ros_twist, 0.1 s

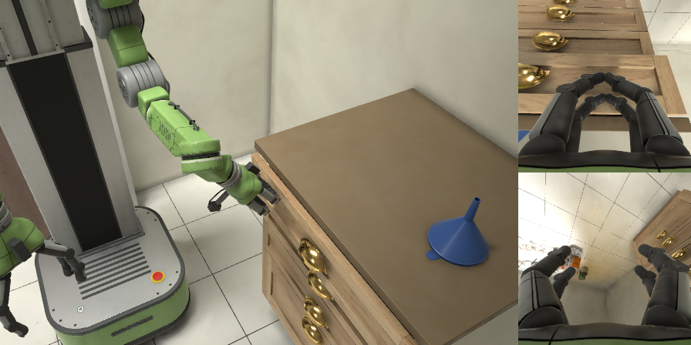R 571 -110 900, 26 15 -95, -49 87 0, 97, tips 19 -56 147, 18 57 147, -18 56 147, -18 -56 147. L 440 376 767, 0 61 -79, -100 1 0, 0, tips 18 6 147, 18 -6 148, -18 -4 147, -18 8 146. Camera 1093 -3 1544, -65 35 -67, 47 88 0

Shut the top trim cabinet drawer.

right_twist: {linear: {x: 0.000, y: 0.000, z: 0.000}, angular: {x: 0.00, y: 0.00, z: 0.00}}
right_gripper: {position: 0.096}
right_thumb: {thumb_x: 0.000, thumb_y: 0.000, thumb_z: 0.000}
right_index: {index_x: 0.000, index_y: 0.000, index_z: 0.000}
right_middle: {middle_x: 0.000, middle_y: 0.000, middle_z: 0.000}
right_ring: {ring_x: 0.000, ring_y: 0.000, ring_z: 0.000}
left_twist: {linear: {x: 0.003, y: 0.057, z: 0.002}, angular: {x: 0.00, y: 0.00, z: 0.00}}
left_gripper: {position: 0.000}
left_thumb: {thumb_x: 0.000, thumb_y: 0.000, thumb_z: 0.000}
left_index: {index_x: 0.000, index_y: -0.012, index_z: 0.000}
left_middle: {middle_x: 0.000, middle_y: 0.000, middle_z: 0.000}
left_ring: {ring_x: 0.000, ring_y: 0.000, ring_z: 0.000}
